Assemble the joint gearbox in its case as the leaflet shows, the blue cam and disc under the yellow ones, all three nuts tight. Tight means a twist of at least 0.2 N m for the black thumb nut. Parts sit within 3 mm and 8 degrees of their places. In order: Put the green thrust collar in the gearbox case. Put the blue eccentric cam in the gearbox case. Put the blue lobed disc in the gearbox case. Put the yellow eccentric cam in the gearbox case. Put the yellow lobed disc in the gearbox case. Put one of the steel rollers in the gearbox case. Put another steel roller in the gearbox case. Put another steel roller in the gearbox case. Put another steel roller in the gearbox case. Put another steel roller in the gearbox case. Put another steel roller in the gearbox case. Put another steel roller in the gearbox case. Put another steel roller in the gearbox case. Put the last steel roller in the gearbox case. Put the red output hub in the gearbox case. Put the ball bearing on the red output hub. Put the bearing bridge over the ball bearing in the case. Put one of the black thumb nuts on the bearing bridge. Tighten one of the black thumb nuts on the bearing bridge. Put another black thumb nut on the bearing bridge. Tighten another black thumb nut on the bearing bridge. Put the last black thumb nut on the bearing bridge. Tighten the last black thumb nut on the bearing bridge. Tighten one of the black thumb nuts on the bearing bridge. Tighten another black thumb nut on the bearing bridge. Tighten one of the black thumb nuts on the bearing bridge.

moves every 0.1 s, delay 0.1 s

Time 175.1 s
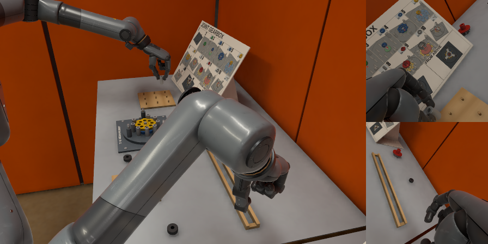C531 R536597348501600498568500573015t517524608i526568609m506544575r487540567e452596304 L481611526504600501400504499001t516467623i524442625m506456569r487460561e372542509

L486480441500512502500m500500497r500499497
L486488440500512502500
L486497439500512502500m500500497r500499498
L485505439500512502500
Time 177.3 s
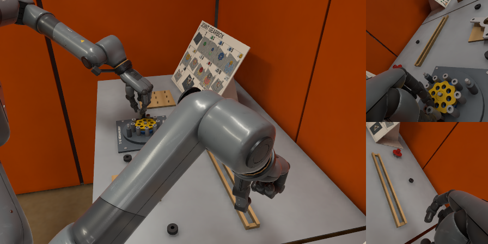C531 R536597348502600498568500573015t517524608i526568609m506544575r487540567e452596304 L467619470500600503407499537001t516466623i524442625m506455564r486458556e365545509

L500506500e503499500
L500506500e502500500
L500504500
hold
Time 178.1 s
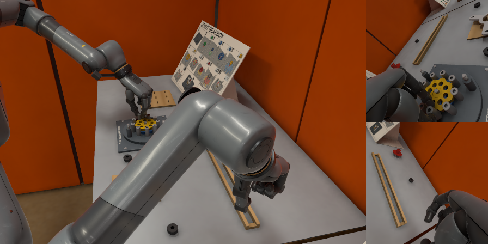C531 R536597348502600498568500573015t517524608i526568609m506544575r487540567e452596304 L467623470502600500407502537001t516466623i524442625m506455564r486458556e365545509

hold
hold
Re499493489
Re497482474
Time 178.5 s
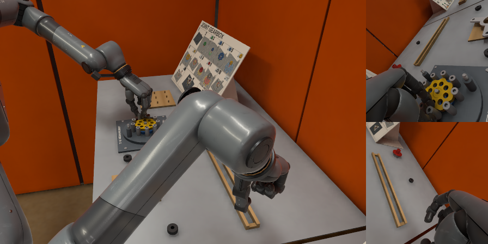C531 R536597348502600498568500573015t517524608i526568609m506544575r487540567e451595302 L467623470503600499407503537001t517466623i524442625m506455564r486458556e364545509

Re496474466
Re496470466
Re497468469
Re497466472 Lt503491497
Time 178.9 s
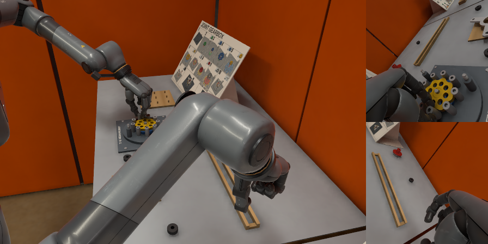C531 R536597347501600498569501573015t517524608i526568609m506544575r487540567e450582288 L467623470503600499407503537001t517466623i524442625m506455564r486458556e364545509

Re498464475
Re499462478
Re499464482
hold
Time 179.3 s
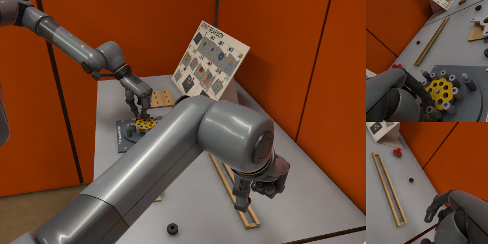C531 R536597348501600498568501573015t517524608i526568609m506544575r487540567e450566278 L467623470503600499407503537001t517466623i524442625m506455564r486458556e364545509

hold
hold
hold
Rt500499502i500502503m500500502
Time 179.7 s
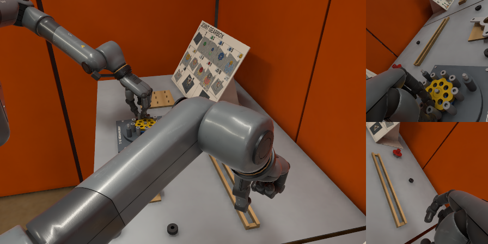C531 R536597348502600498568500573015t517524608i526568609m506544575r487540567e450565278 L467623470503600499407503537001t517466623i524442625m506455564r486458556e364545509

Rt500492510i501512512m500502516
Rt500478515i502526515m500516536
Rt500471512i502529510m500547545
Rt500473504i502522502m500558531
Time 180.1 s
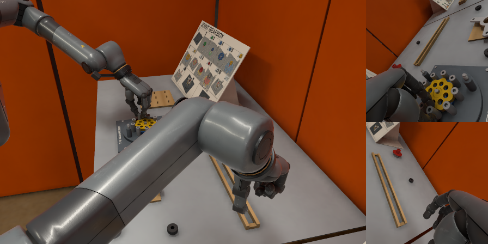C531 R536597348502600498568500573044t517510621i527588624m506551603r487540567e450565278 L467623470503600499407503537001t517466623i524442625m506455564r486458556e364545509

Rm500542512
Ri501506499m500523501
Rt500496499
Rm500504500
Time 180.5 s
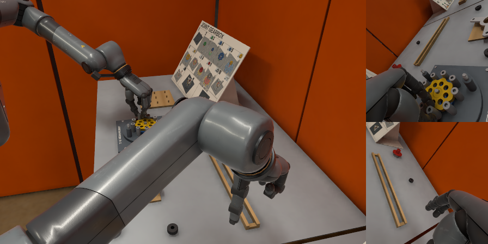C531 R536597348502600498568500573096t517488622i529606623m506606625r487540567e450565278 L467623470503600499407503537001t517466623i524442625m506455564r486458556e364545509

Rt500506502i500495502m500499500 Lt502493498i499508497
R500500505t500515502i499489501m500492500 Lt501497499i500504499
R501500512t500518502i499489501m500489500e507495502 Lt500501500i500499500
R504499526500501500500i499489500m500489500 L500496501t500501500i500499500
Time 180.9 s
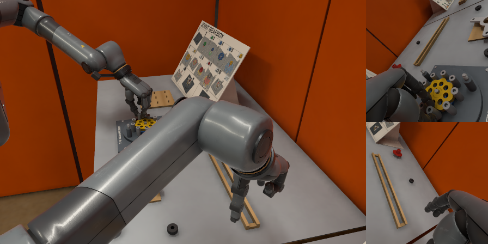C531 R536597350501600498569501573081t517501624i528595625m506600625r487540567e451564278 L467623470503600499407503537003t517467623i525441625m506455564r486458556e364545509

R507499539500502500500t500510500i499490500m500489500 L500491503500499500500t500502500i500498500
R508499551500503500500t500512500i499489500m500488500 L501482511500498500500t500502500i500498500
R508499559t500514500i499490500m500488500 L501473522500496500500t500503500i500497500
R508499564501503499500i499490500m500488500 L501465536500494501500t500502500i500497500m500500501r500500501
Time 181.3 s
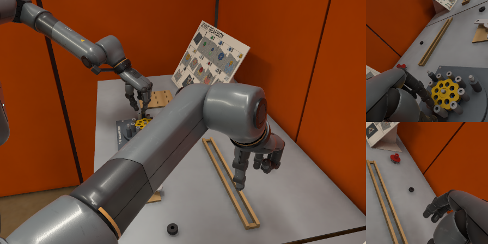C531 R540597371501600497571501571053t517515624i527583625m506585625r487540567e465562286 L467615475503600499406503534006t517470623i525438625m506455564r486458556e362540509

R508500565501503499500t500502500i499490500m500488500 L502461548500492502500m500501505r500501505
R508500565501503499500t500502500i500495500m500495500 L502463557500490502500m500500506r500503506
R508500566501503499500t500499499 L502467561500490502500m500500506r500502507
R508500566501503500500t501511498i500494499m500495499r500500499 L503476557500491501500m500500505r500501505
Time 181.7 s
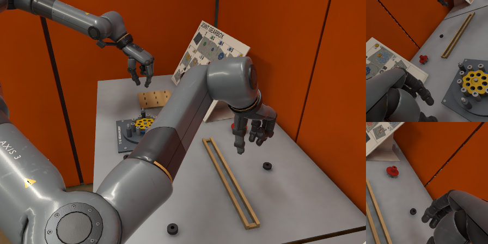C531 R544597399501600498574501567040t517519624i526574625m506576625r487540567e480568306 L468599499501600500402501521008t517471623i525436625m506455570r487460563e358531509

R508500565500502500500t500500499i500498500m500499500r500500501 L503486549501491501500m500501505r500500504
R508501564500502499500t501507499i500495499m500495499r500500499 L502494536501493501500t500501501
R508503565501503499500t500496501i500502500m500501500r500500501 L501498522500496501500
R508510565501503499500m500501500 L500500510
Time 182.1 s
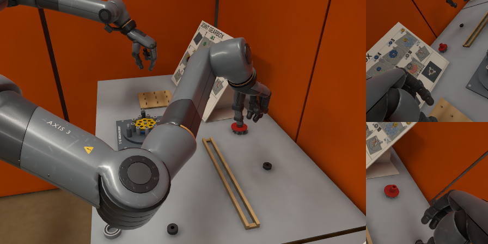C531 R547598423501600497576501565031t517524623i526570624m506572624r487540566e488570325 L469596514500600500401500511009t517471624i525436625m506456574r487460566e358530509

R509518565501503499500m500501500 L500500503
R508528564501503499500
R507536562501503499500
R506538553
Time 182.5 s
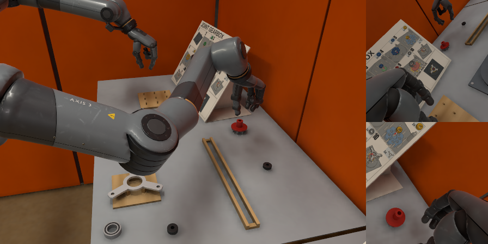C531 R551607451500600498579501561036t517521624i526573625m506573624r487540567e489570352 L469596516499600500401499511009t517472624i525436625m506456575r487460567e359530509

R504536542501501499500
R502527526501501499500
R501517514
R501509505
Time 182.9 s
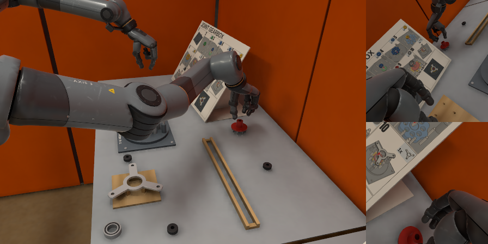C531 R553620467501600498580501560036t517520624i526573625m506573624r487540567e482567377 L469596516499600500401499511009t517472624i525436625m506456575r487460567e359530509

R500504501
hold
hold
R499503499500502500500
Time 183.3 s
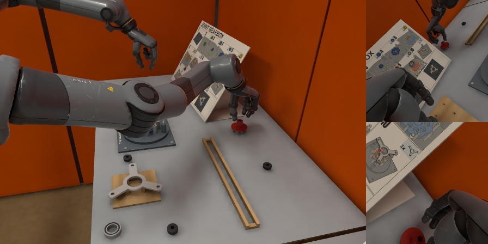C531 R553621467501600498580500560036t517520624i526573625m506573624r487540567e482567377 L469596516499600500401499511009t517472624i525436625m506456575r487460567e359530509

R498505498500503500500
R498509498
R499511498500501500500
R499511499
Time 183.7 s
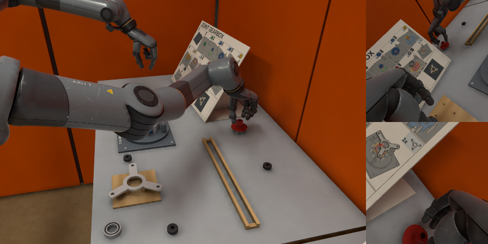C531 R552625466501600498582500557036t517520624i526573625m506573624r487540567e481569377 L469596516499600500401499511009t517472624i525436625m506456575r487460567e359530509

R500507500
R500503500
hold
hold
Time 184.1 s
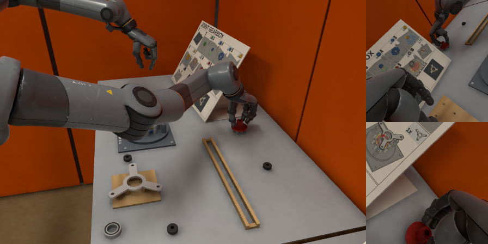C531 R552627466501600498582500557036t517520624i526573625m506573624r487540567e481569378 L469596516499600500401499511009t517472624i525436625m506456575r487460567e359530509

hold
Rt500507500i499495500m500495500
Rt500512500i499489500m500489500
R500500500t500512500i499488500m500489500
Rt500503500i500499500m500499500r500500499
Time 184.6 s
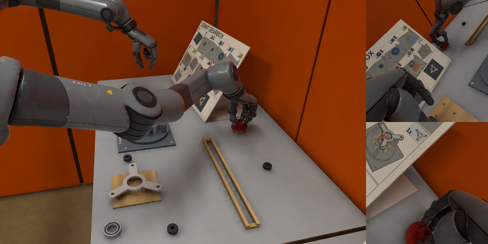C531 R552627466501600498582500557021t517528624i525566625m506566624r487540567e481569377 L469596516499600500401499511009t517472624i525436625m506456575r487460567e359530509

Rt500506498i500498499m500499499r500500498
Rt501510496i500496498m500498498r500500497
R500498500t501509497r500500497
R499494499i500494499m500496499r500500497
